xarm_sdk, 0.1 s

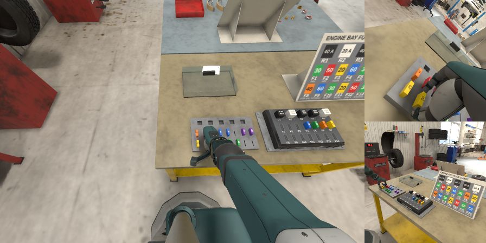R 49 436 41, 0 0 -100, 1 100 0, 19, tips 15 23 124, 15 71 126, 6 43 74. Base. Head 88 62. Camera -58 238 613, 2 47 -88, 100 -4 0
arm.set_servo_cartesian([48.8, 436.2, 41.3, -180.0, 0.1, 179.7])
arm.set_gripper_position(171)
arm.move_thumb(14.6, 22.5, 123.9)
arm.move_index(15.1, 70.6, 125.6)
arm.move_middle(6.4, 43.2, 74.0)
base.move(0.0, 0.0, 0.0)
head.move(88.0, 62.0)

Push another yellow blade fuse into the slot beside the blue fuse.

arm.set_servo_cartesian([48.8, 436.3, 39.1, -180.0, -0.1, 179.8])
arm.set_gripper_position(174)
arm.move_thumb(14.7, 22.2, 123.8)
arm.move_index(15.0, 71.1, 125.6)
arm.move_middle(6.4, 43.3, 74.2)
